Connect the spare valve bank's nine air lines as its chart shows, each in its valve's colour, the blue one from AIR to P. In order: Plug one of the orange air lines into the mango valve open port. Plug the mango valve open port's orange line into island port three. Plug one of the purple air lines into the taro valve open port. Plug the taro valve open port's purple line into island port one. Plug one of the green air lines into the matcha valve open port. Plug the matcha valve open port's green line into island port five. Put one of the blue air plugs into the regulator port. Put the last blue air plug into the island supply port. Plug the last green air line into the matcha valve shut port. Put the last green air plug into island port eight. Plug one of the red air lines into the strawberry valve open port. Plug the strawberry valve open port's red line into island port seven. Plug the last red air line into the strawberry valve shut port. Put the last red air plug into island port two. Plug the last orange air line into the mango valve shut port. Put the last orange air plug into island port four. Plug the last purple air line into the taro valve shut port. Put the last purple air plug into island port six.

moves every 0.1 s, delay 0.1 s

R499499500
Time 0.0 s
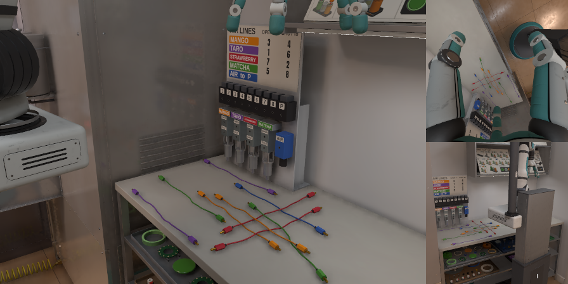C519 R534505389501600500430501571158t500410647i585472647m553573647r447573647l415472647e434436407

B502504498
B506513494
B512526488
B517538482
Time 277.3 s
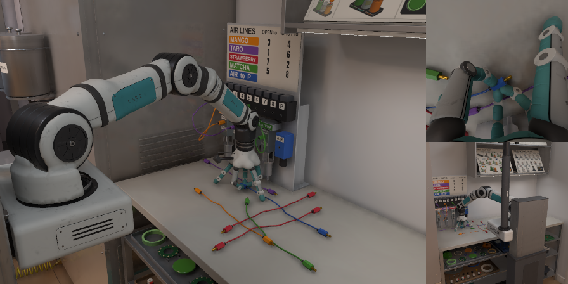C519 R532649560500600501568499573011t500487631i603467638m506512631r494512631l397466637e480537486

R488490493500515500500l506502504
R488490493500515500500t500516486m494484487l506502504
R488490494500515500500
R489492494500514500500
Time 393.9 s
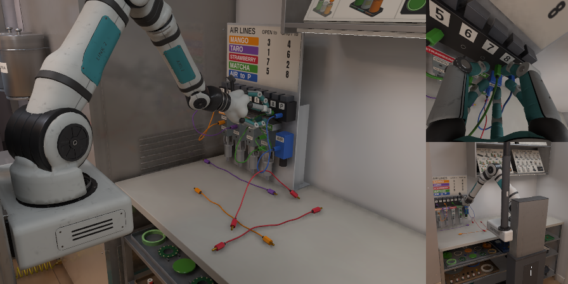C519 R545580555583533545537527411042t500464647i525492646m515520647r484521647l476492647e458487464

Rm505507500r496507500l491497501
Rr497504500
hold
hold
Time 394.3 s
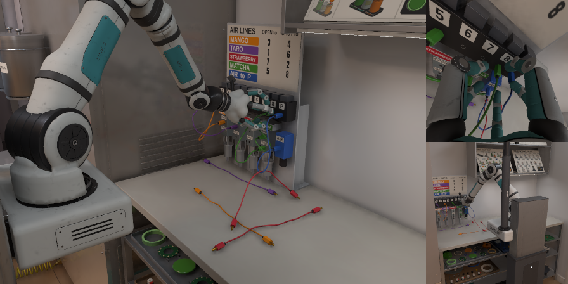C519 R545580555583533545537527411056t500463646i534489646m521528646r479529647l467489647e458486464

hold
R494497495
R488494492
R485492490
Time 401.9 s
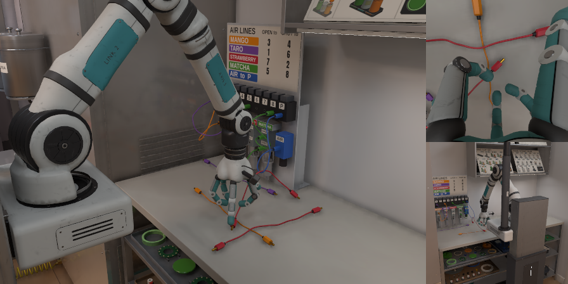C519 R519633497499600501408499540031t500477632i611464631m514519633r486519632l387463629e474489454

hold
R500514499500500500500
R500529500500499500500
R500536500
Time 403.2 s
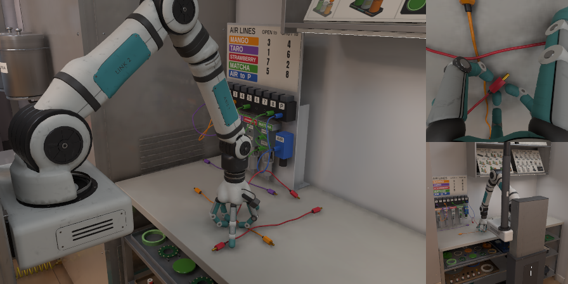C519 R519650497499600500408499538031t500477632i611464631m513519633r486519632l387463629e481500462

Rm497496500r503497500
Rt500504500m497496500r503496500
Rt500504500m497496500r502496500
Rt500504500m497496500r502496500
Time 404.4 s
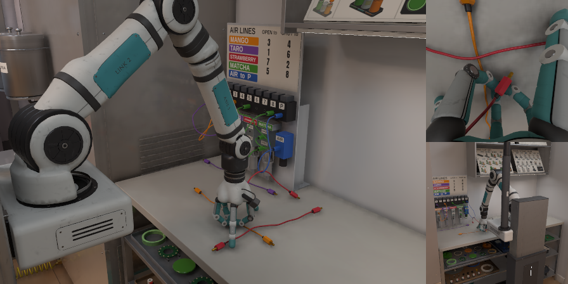C519 R519650497499600500408499538000t500494627i608465633m506505628r494505628l392465633e481500462

R500488499t500495506i506498495m501504505r499504505l494498495
R500481498t500499505m499501504r501502504
R500482498t500500504m498499503r502500503
R500490499t500504501m496496501r504498501
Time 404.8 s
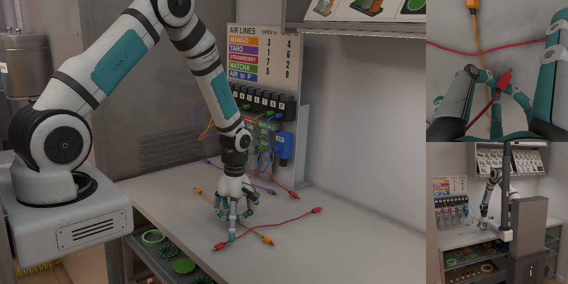C519 R519644497499600500408499538002t500492632i611464631m507507633r493507632l388463630e479497460

R500497499t500505500m495495501r505496502
Rt500505500m494494500r505495501
Rt500506499m494494497r506494498
Rt500507494m493494494r507495494
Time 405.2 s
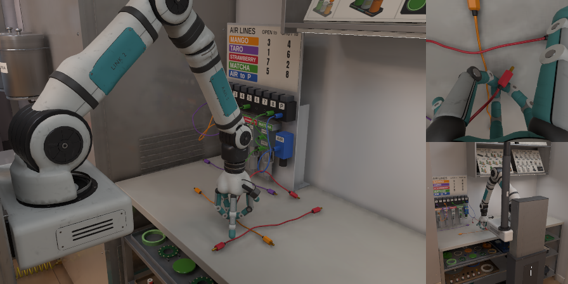C519 R519643497499600500408499538000t500494636i612464630m506505638r494504637l387463629e479495459

Rt500515485i498501502m488487486r512488487l503501502
R500494499t500521477i495502504m484482478r516482479l506502505
R500484499t500522476i493502506m484481477r517481478l508503506
R499476499i494502505l505502504
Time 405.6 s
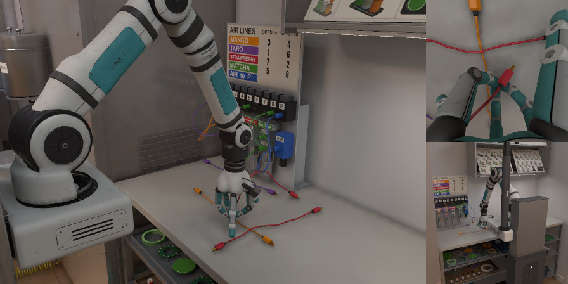C519 R519641497499600500408499538000t500495635i608465633m505504637r494503636l394466636e478495459

R499473499i494502505l503501502
R500479498i494502505
R500489499l499500499
R500497499
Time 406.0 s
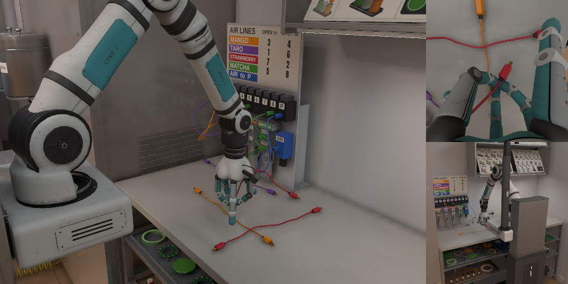C519 R519632497500600500408499538000t500495635i601467639m505504637r494503636l403468642e474489455

Rl497499498
hold
hold
hold
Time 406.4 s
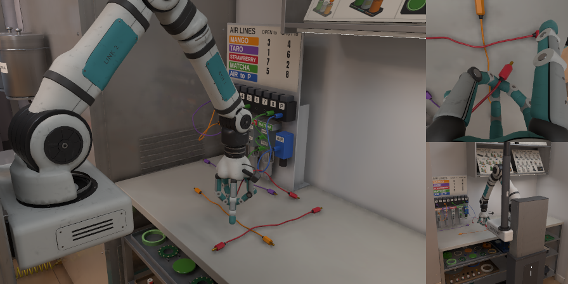C519 R519632497499600500408499538000t500495635i600468640m505504637r494503636l403469642e474489454

hold
hold
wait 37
R500500499501495500500t500521477r516483479
R500501499501489500500t500513484i503499498m490489485r511490485l496499497
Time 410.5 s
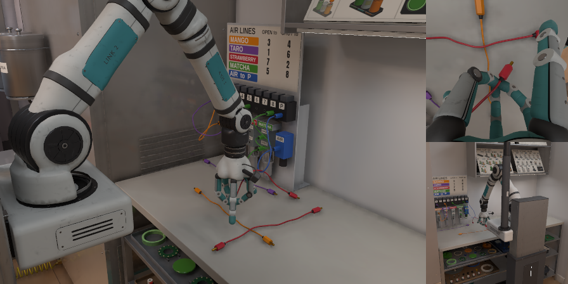C519 R519632497499600500407499537000t500495635i600468640m505504637r494503636l402468641e474489454

R500501498500488500500t500496495i509497493m500503494r500505497l492497494
R500501498500490500500t500485497m506512496r493514499l487496489
R499500498500494500500t500484500m507514499r492516501l488496490
Ri504499496r495511500
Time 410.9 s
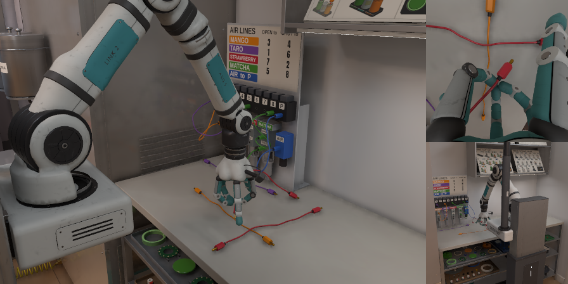C519 R519633497499600500403499522012t500486631i607465634m508510632r491511633l395466636e474489455

R500499499i504499496m504505501
Rl494498494
Ri502499498l496499496
hold
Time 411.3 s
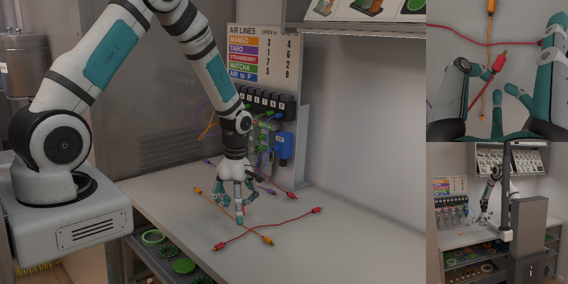C519 R519633497499600500402499522028t500478633i608465634m513517633r488518633l391465633e474489455

hold
R499507499t500497500m502503500r498502500
R499516499t500495500m503504500r497504500
R500520499
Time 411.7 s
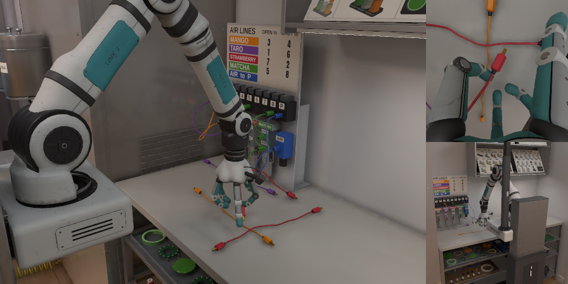C519 R519635497499600500402499522031t500476633i607465634m514519633r487519633l392465633e475490455

R500520498
R500519498
R500518499
R501516498
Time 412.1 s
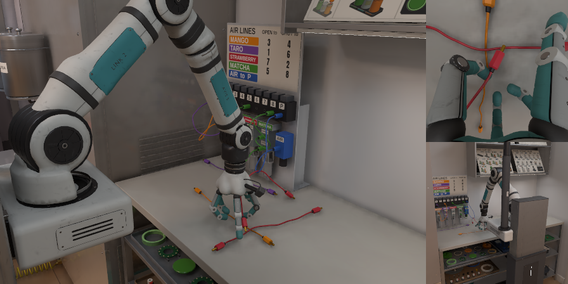C519 R519644497499600500402499522038t500473633i607465634m516521633r485522633l392465633e479495459

R504513498
R507507497
R509502496
R510498496
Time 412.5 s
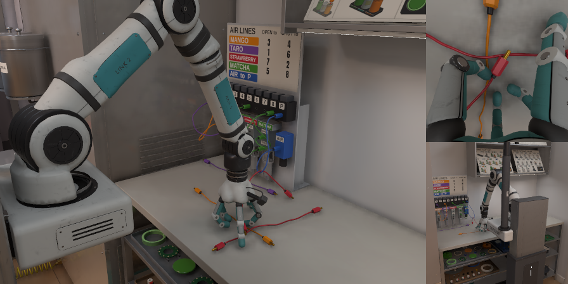C519 R521649497499600500402499522038t500473633i607465634m516521633r485522633l392465633e482500461

R509498497
R505499498
hold
hold
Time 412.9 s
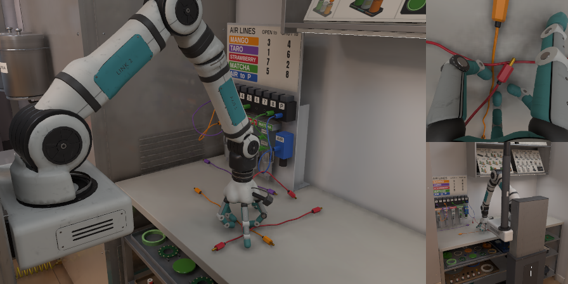C519 R525649496499600500402499522038t500473633i607465634m516521633r485522633l392465633e483500460

hold
hold
hold
hold
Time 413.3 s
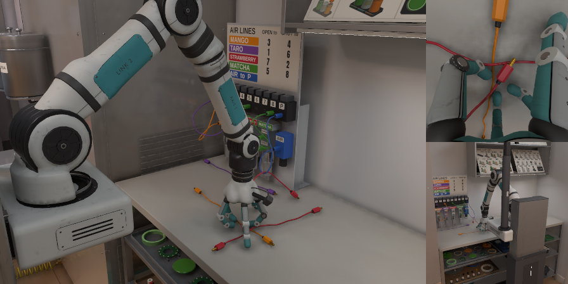C519 R525649496499600500402499522038t500473633i607465634m516521633r485522633l392465633e483500460

hold
hold
hold
hold
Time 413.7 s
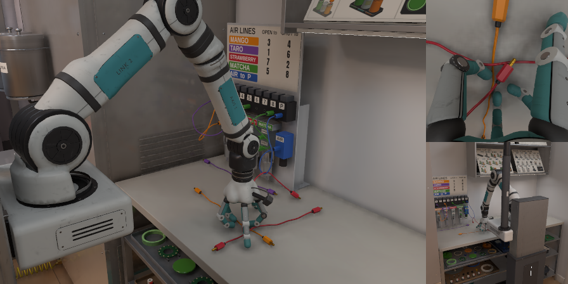C519 R525649496499600500402499522038t500473633i607465634m516521633r485522633l392465633e483500460

R501498494500496500500t500501500i506498495m499499499r501499499
R502498490500492500500t500502500
R503498489500490500500t500505497i504499496m497496497r503496497l497499497
R503497489500490500500t500501500i503499497m499499500r500499500l496498496
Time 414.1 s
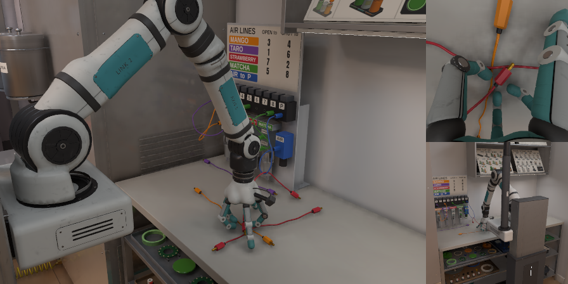C519 R525649493499600500401499512034t500475632i610464632m515520632r486520632l392465633e484500458

R503497489500490500500t500501500m499499500r500499500
R502497490500491500500t500507497i501500499m496495497r503495497l498499498
R501498493500495500500t500500501i503499497m500500501r500500501l496499496
R501499497500498500500t500501500i503499497m499499500r501498500l497499497
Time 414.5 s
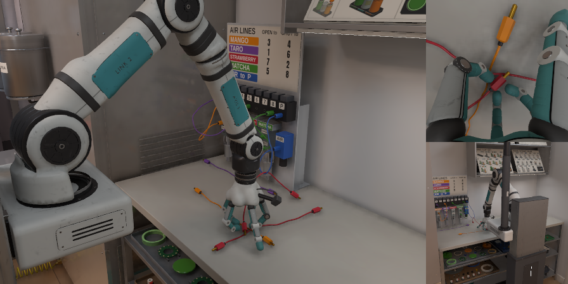C519 R526648490499600500400499500026t500480630i609465633m513517630r487518630l391464633e484499457

Rt500497502m501502502r499501502
Rt500499501l496499496
Rt500500501m500500501r500500501
Rt500504501m498496501r503497501
Rt500505500m497496500r503496500
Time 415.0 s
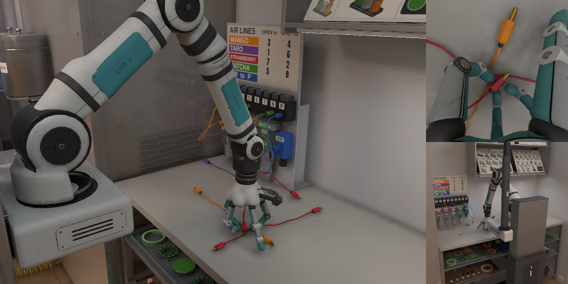C519 R527648490499600500400499499029t500478632i609464632m513518633r487518633l391464632e485499456

Rt500505500m497496500r503496500
Rt500505500m497496500r503495500
Rt500505500m497496500r503496500
Rt500505500m497496500r503495500
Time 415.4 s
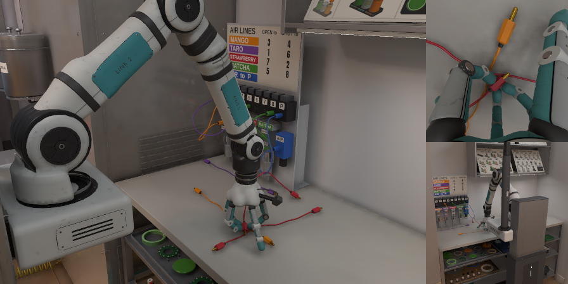C519 R527648490499600500400499499016t500484633i609464632m510513633r491513633l391464632e485499456

Rt500501499m499499499r501499499
Rt500508493i502499498m495493493r505494493l498499498
Rt500515486i499500501m491488487r509488487l501500501
Rt500519483i496501503m489484484r510484484l504501503
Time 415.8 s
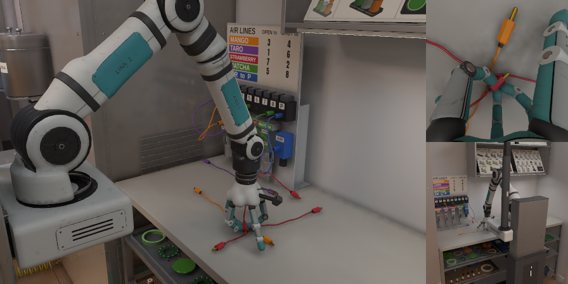C519 R527648490499600500400499499012t500486632i609464633m508512632r493511632l391464633e485499456

R499495498i494502505m491484485r509485486l505502504
R499491498i494502505m492483486r508486488l506502504
R500488499t500519483i494502505m493483486l506502504
R500487499i496501503m494483486l506502504
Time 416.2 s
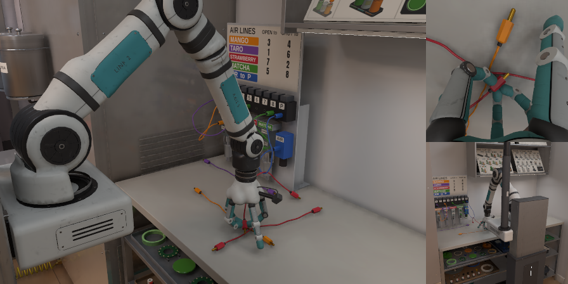C519 R526645489499600500400499499010t500486632i603466638m505512632r493510631l398467638e484497456

R500491499l506502504
Rl507502504
hold
Rm495482486l505502503
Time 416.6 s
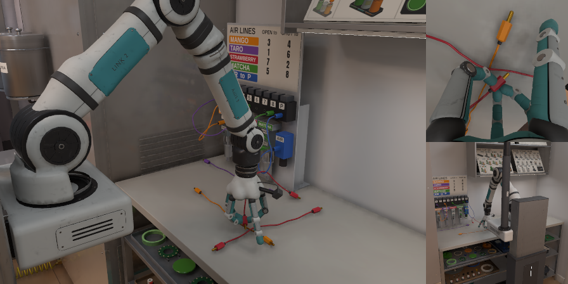C519 R527643489499600500400499499010t500487632i600467640m505512632r494510631l405469642e482495455

Ri499501500r507486489l504502502
R498499499
R492495498500503500500
R483490497500507501500t500519482i495502503m495482485l502500501
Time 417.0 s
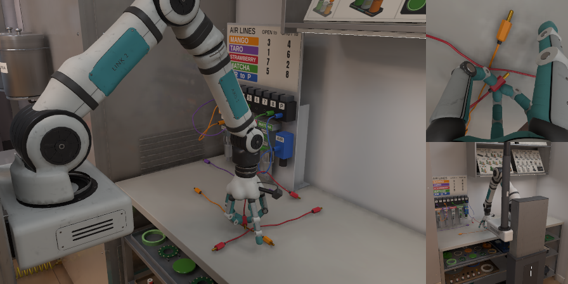C519 R526643489499600500400499500010t500486632i599468640m506512632r494510631l410471645e482495455

R473484495499510501500i493502504
R466480494499512501500t500519483m491484485r510485486
R463478494499513501500
R463478494498513501500i497501501
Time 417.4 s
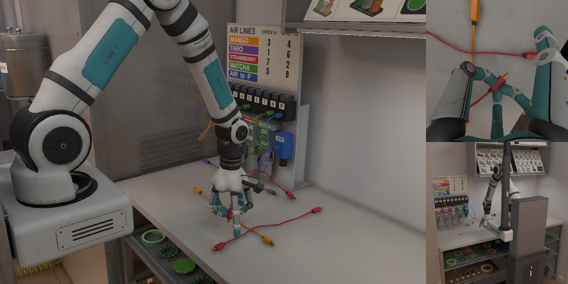C519 R514635488498600499401498516010t500486632i593470644m505512632r494510631l411471645e475488452

R463479495498513501500
R462479497499512501500i497501501
R462479499500512500500
R462480503500513499500
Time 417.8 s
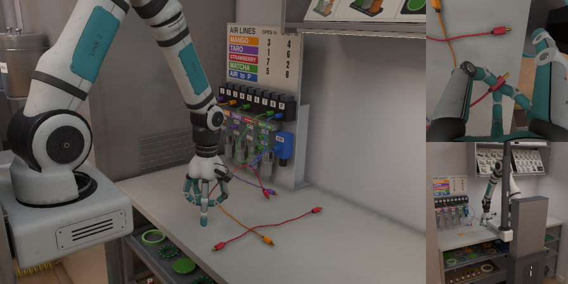C519 R497626486497600497406498535010t500486632i589471645m505512632r494510631l411471646e462479448

R462481508501513499500
R463482512501513499500
R465484515502514499500
R466485519503514500500
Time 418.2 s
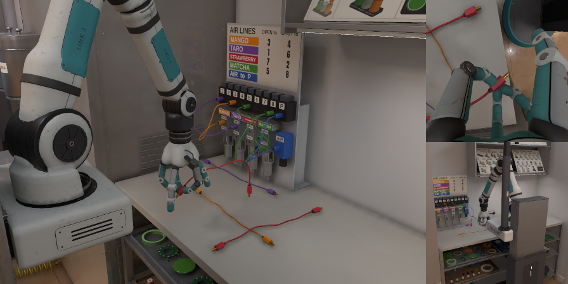C519 R481618491500600499415500553010t500486632i589471645m505512632r494510631l411471646e450473443

R467486522503514500500
R468488525503514500500
R469490527503515500500
R471491528503516500500
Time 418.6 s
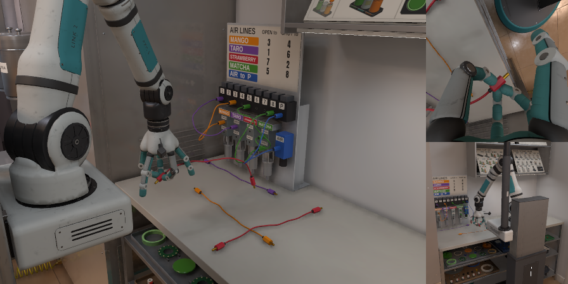C519 R466613502501600503429499570010t500486632i589471645m505512632r494510631l411471646e442471440

R472495530502516501500
R473499530502517502500
R476503531502518502500
R478506531501518502500
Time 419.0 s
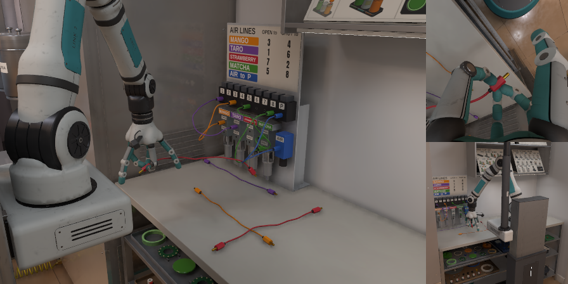C519 R454612515502600505449496586010t500486632i589471645m505512632r494510631l411471646e438472445

R480509531500518502500
R482511530500518501500
R484514530501518501500
R485515530501518501500
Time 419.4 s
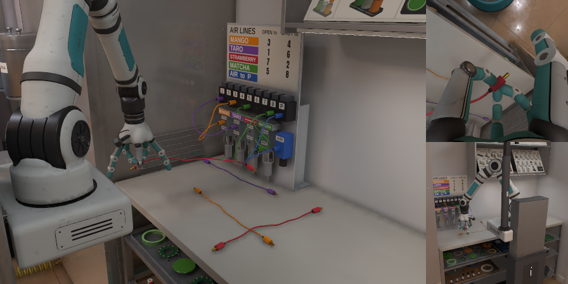C519 R445616530501600504475496597010t500486632i589471645m505512632r494510631l411471646e436477457

R486515529501518501500
R486514529501518501500
R486515528501518501500
R487517527501518501500
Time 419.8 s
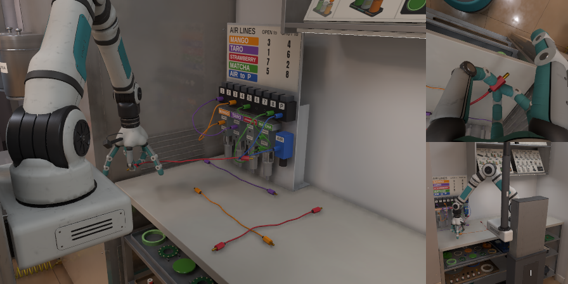C519 R438625545501600504506496600010t500486632i589471645m505512632r494510631l411471646e434488472

R492522525501518501500
R497526521500517501500
R503528514499514501500
R508527507498511501500
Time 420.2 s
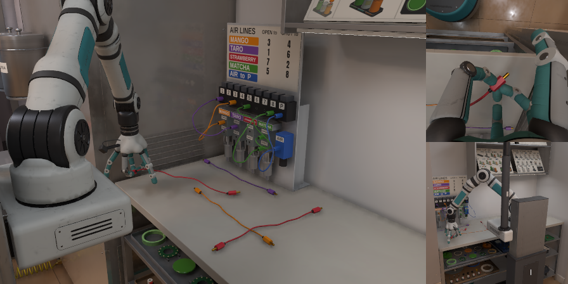C519 R436634554501600503529497596010t500486632i589471645m505512632r494510631l411471646e433496480

R510521501498507501500
R510513497499504500500
R506505496
R502501497
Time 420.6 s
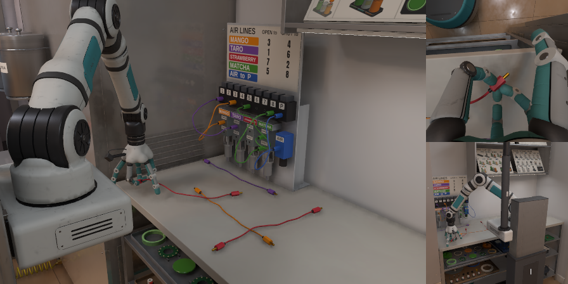C519 R440643555501600500538499592010t500486632i589471645m505512632r494510631l411471646e435503486

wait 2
Ri495502501l502501500
Ri488504504l509503503
Ri481506506l519506506
Ri481506505l519506505
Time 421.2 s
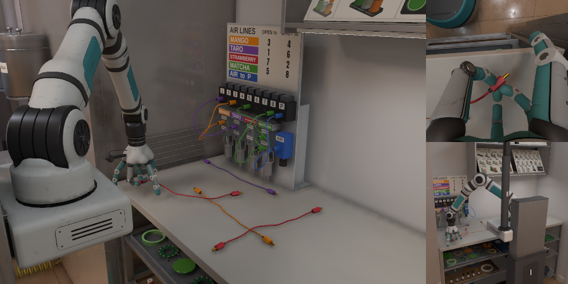C519 R440643554501600501538499593010t500486632i583473647m505512632r494510631l415472646e436504487

Ri481506504l519507504
Ri486505501l519507502
Ri489503500l519507501
Ri492502499l519506500
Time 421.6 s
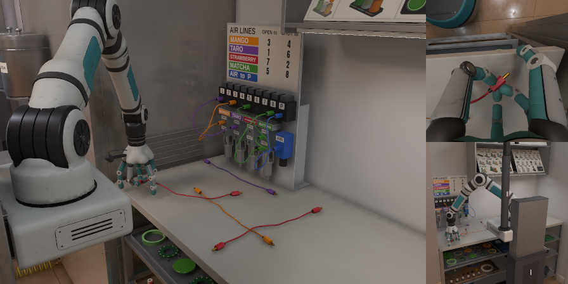C519 R440643554501600501538499593010t500486632i561480652m505512632r494510631l438480652e436504486

Ri493502499l519506499
Rt500516485i494502498m491482483r510483483l517505498
hold
hold
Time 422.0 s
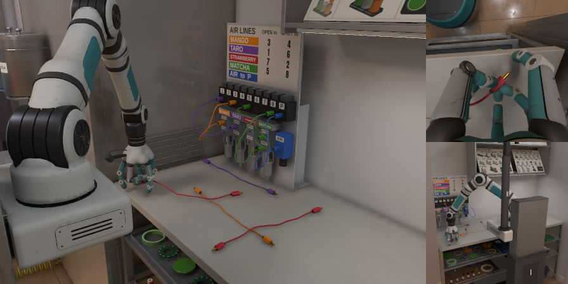C519 R440643554501600501538499593010t500490630i551483651m505513633r494512633l461488652e436504486

Ri494502498r496506499l515505497
Ri494502498r494506500l510503500
Ri494502498r488511508l510503499
Rt500512489m494479483r488510508l511504498
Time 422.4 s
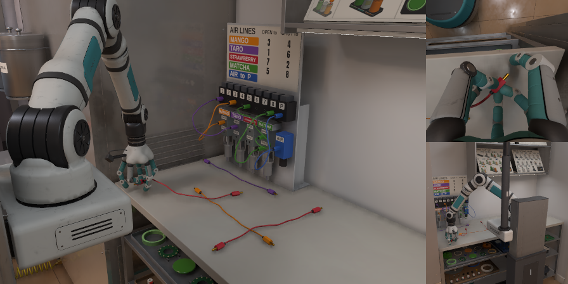C519 R440643554501600501538499593013t500492628i545485648m503515633r490517633l475492650e436504486

Rr496504505l512504497
Rr501501503
Rr503499502
hold
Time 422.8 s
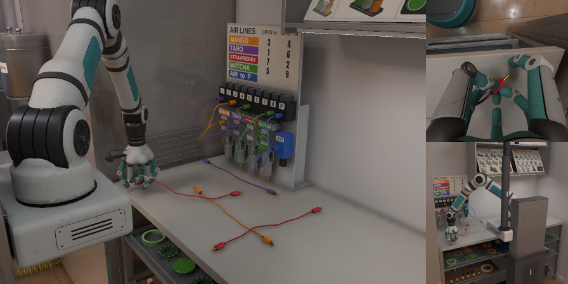C519 R440643554501600501538499593020t500493628i543486647m502516633r482524641l486496648e436504486

hold
Rr504493501
Rr504493501
Rr504493501
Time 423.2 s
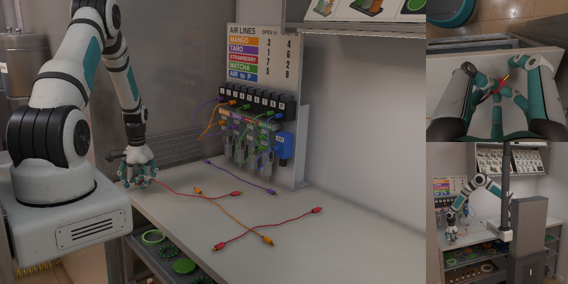C519 R440643554501600501538499593017t500493628i543486647m502516633r485521643l488496647e436504486

Rr505493500
Rr505493500
Rr504495501
hold
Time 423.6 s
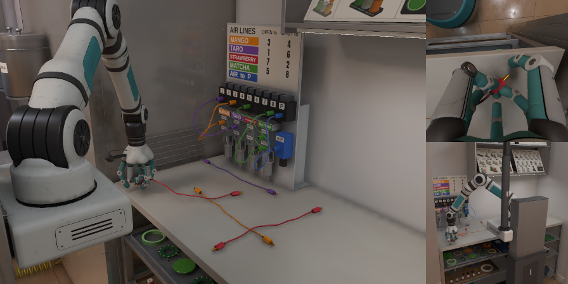C519 R440643554501600501538499593011t500493628i543486647m502516633r489513644l488496647e436504486

hold
hold
Rt500495503m505506499r500501501
Rt500484513m513507506
Rt500482514m517507508r500501501
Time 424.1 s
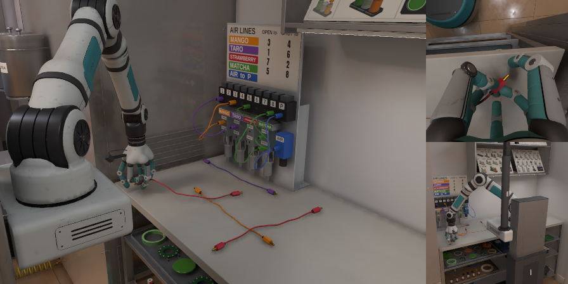C519 R440643554501600501538499593010t500492628i543486647m503516633r490512645l488496647e436504486

Rt500486511m512507507
Rt500499503m503505505
Rt500505499m497502502
Rt500506497m496500500
